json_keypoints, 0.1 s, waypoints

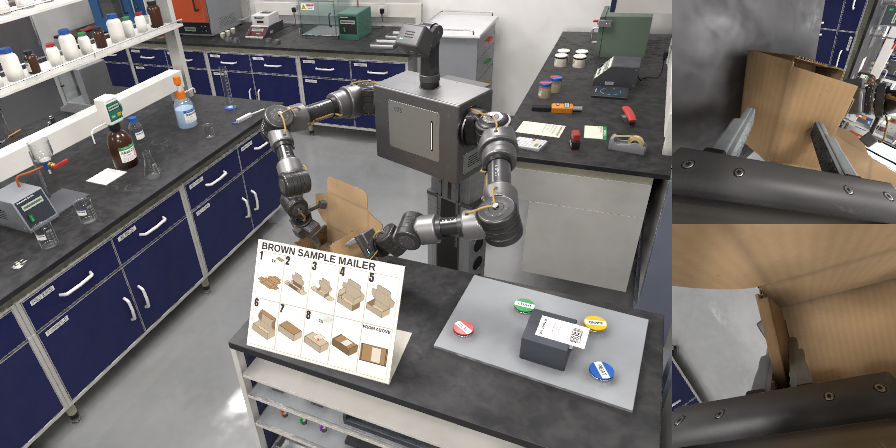R 471 -158 915, -35 -6 -94, 0 100 -7, 12. L 484 62 974, 1 -79 -62, 1 -62 79, 70. Base. Camera 1415 1117 1995, -53 -65 -54, -73 68 -9
{"right": {"points": [512.3, -150.7, 1027.5, 470.7, -174.2, 916.3, 470.8, -142.4, 914.1]}, "left": {"points": [483.7, 156.5, 1047.7, 484.7, 34.4, 1009.2, 483.9, 89.5, 938.6]}, "base": [0.0, 0.0, 0.000]}

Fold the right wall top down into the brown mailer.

{"right": {"points": [512.3, -148.0, 1024.2, 470.6, -172.4, 913.4, 470.7, -143.6, 910.8]}, "left": {"points": [484.0, 151.8, 1042.8, 484.9, 29.4, 1005.0, 484.1, 84.3, 934.0]}, "base": [0.0, 0.0, -0.001]}
